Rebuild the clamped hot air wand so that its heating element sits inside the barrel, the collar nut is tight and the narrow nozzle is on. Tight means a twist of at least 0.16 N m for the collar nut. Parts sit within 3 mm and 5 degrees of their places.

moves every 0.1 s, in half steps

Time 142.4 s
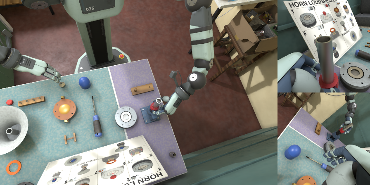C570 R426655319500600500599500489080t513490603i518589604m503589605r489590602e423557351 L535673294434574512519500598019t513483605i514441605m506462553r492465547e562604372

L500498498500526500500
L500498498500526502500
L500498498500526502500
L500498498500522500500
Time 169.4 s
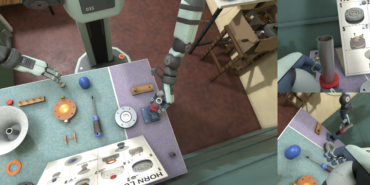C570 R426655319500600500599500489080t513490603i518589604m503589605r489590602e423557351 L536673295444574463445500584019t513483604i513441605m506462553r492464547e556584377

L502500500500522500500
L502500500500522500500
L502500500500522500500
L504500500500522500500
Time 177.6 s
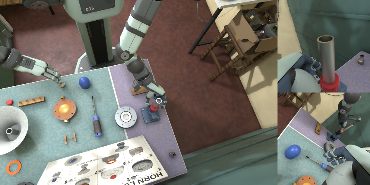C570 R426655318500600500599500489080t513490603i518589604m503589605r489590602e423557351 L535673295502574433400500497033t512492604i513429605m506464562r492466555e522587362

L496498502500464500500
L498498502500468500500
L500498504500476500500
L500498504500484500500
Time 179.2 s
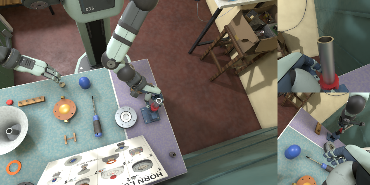C570 R426655318500600500599500489080t513490603i518589604m503589605r489590602e423557351 L535673295520574436405500470021t513485605i513439605m506464562r492466555e514594358

Lt500499500i500501500
Lt501493499i501507499m500500499
Lt501486497i502513497m500500497r500500498
Lt501482496i502517495
Lm500500497r500500497
Lt501482496i502518495m500500497
Li502517495r500500498
Lm500500497r500500498
Lr500500498
hold
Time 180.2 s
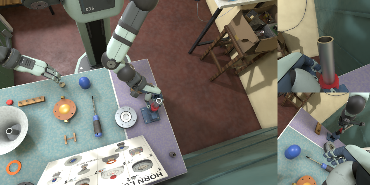C570 R426655318500600500599500489080t513490603i518589604m503589605r489590602e423557351 L535673295520574436405500470019t513484605i513441605m506464556r492466550e514594358

L500498502500502500500m500500498r500500498
L500498502500506500500
L502500504500508500500
L502500504500512500500m500499499r500499498
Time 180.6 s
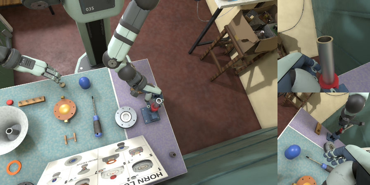C570 R426655318500600500599500489080t513490603i518589604m503589605r489590602e423557351 L535673295518574435404500474019t513483605i513441605m506464554r492466549e514593359

L502498504500514500500t500487497i501512497m500499499
L502498504500518500500t500485497i502514497
L502498504500522500500t500484496i502515496m500499499r500499499
L504498504500524500500t500482495i503517495
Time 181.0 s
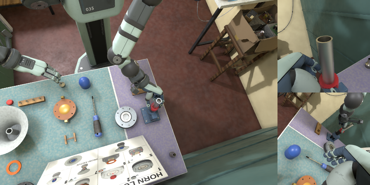C570 R426655318500600500599500489080t513490603i518589604m503589605r489590602e423557351 L535673295509574434401500487019t514483604i513441605m506462553r492465547e518590360

L504498504500524500500t499487497i501513497r499499500
L504498504500524500500t499486497i501514496
L504498504498524502500t499484497i501516496
L504498504500526502500t499482496i502518495
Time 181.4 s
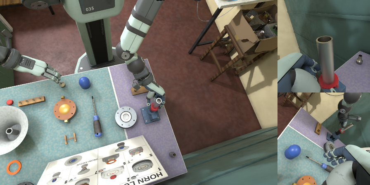C570 R426655318500600500599500489080t513490603i518589604m503589605r489590602e423557351 L535673295497574433400500505020t513483604i512441605m506462553r491464547e523586362

L504500506500526500500
L504500506500524500500
L504500504500524500500
L504500504500526500500
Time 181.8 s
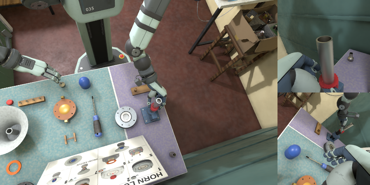C570 R426655318500600500599500489080t513490603i518589604m503589605r489590602e423557351 L535673295485574434403500522019t513483605i512441605m506462553r491464547e529583365

L506498504500526500500
L506500504500526500500
L506500502500524500500
L506500504500524500500
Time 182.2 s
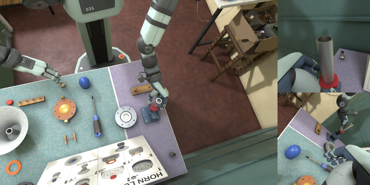C570 R426655318500600500599500489080t513490603i518589604m503589605r489590602e423557351 L535673295474574438408500539019t513483605i512441605m506462553r491464547e536581369

L504500504502526500500
L504502502502526500500
L504502502500526500500
L504502502500526500500
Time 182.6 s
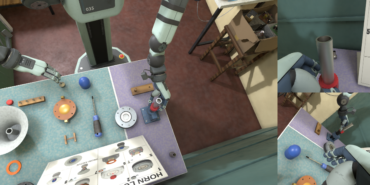C570 R426655318500600500599500489080t513490603i518589604m503589605r489590602e423557351 L535673294463574444417501555019t513483605i512441605m506462553r491464547e543581372

L504502502500526500500
L504500502500524500500t498482496i503518495
L504500502500524500500
L504500502502526500500
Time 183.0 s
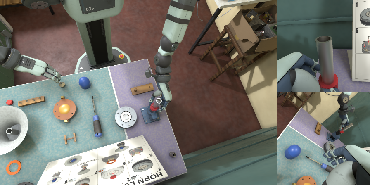C570 R426655318500600500599500489080t513490603i518589604m503589605r489590602e423557351 L535673294454574451427501569019t513483605i512441605m506462553r491464547e549581375

L506500502502526500500
L506500502500526500500
L506500502500526500500
L506500502500526500500
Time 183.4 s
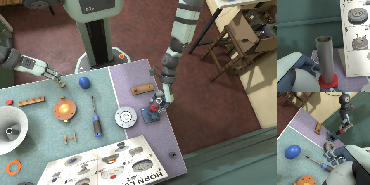C570 R426655318500600500599500489080t513490603i518589604m503589605r489590602e423557351 L535673294446574460441500581019t513483605i512441605m506462553r491464547e554583377

L506500500500526500500
L506500500500524500500
L506500502500524500500
L504500502500526498500
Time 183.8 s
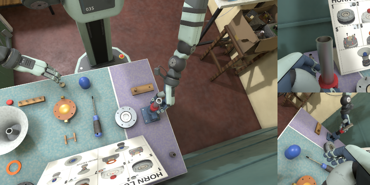C570 R426655318500600500599500489080t513490603i518589604m503589605r489590602e423557351 L535673294439574470456500590019t513483605i512441605m506462553r491464547e558586377

L504500500500526498500
L504500500500524500500
L504500500500524500500
L504498500500526500500
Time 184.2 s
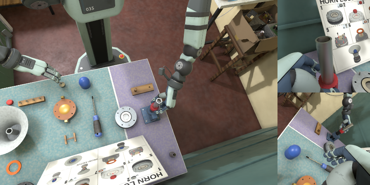C570 R426655318500600500599500489080t513490603i518589604m503589605r489590602e423557351 L535673294435574482473500596019t512483605i512441605m506462553r491464547e559590377

L504498500500526500500
L504500498500524500500
L504500498500524498500
L506498500500526498500
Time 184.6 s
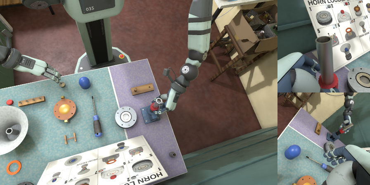C570 R426655319500600500599500489080t513490603i518589604m503589605r489590602e423557351 L535673294433574494491500600019t512483605i512441605m506462553r491464547e561594375

L504500498500526500500
L504500498500524500500
L504500500500524500500
L504500498500526500500
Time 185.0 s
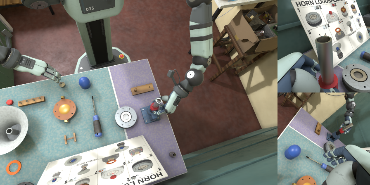C570 R426655319500600500599500489080t513490603i518589604m503589605r489590602e423557351 L535673294433574506509500600019t512483605i513442605m506462553r491464547e562600373

L504500498500526500500
L502500498500524498500
L502502498500524498500
L502500498500524500500
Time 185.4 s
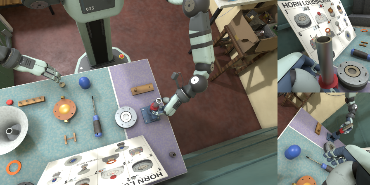C570 R426655319500600500599500489080t513490603i518589604m503589605r489590602e423557351 L535673294435574518526500596019t512483605i513442605m506462553r491464547e562608371

L502500498500524500500
L502500498500522500500
L502500500500520500500
L502500500500516500500
